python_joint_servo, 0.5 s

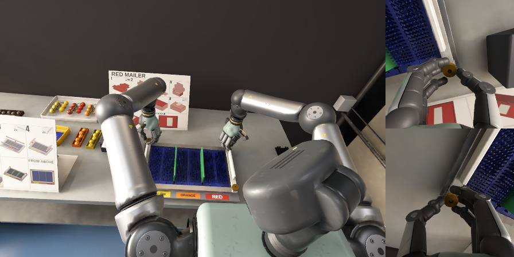R joints 113 2 -130 66 -65 40 32, 628 -66 44, -7 0 -100, -51 86 3, 23, tips 0 -19 145, 23 9 145, 0 22 148, -23 10 145. L joints 115 27 -136 66 -72 35 13, 634 330 47, -8 1 -100, 35 94 -2, 29, tips 0 22 145, 23 -10 143, 0 -25 148, -23 -10 143. Torso joints 671. Base. Camera -83 214 806, 73 -9 -68, -2 -99 11
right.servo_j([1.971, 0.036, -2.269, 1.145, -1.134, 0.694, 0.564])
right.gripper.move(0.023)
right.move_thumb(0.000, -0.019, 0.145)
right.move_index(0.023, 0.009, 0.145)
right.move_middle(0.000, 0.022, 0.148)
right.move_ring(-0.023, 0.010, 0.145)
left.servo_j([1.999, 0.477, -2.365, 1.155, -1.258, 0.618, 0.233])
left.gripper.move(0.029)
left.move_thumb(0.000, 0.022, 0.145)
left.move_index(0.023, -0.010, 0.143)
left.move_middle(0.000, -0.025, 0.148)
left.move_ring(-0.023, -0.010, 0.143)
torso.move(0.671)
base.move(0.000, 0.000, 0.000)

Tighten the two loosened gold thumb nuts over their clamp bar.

right.servo_j([1.972, 0.036, -2.269, 1.144, -1.135, 0.695, 0.562])
right.gripper.move(0.009)
right.move_thumb(0.000, -0.015, 0.144)
right.move_index(0.023, 0.012, 0.146)
right.move_middle(0.000, 0.014, 0.145)
right.move_ring(-0.023, 0.012, 0.146)
left.servo_j([1.951, 0.503, -2.245, 1.119, -1.357, 0.540, 1.189])
left.gripper.move(0.035)
left.move_thumb(0.000, 0.028, 0.144)
left.move_index(0.023, -0.023, 0.146)
left.move_middle(0.000, -0.025, 0.147)
left.move_ring(-0.023, -0.023, 0.146)
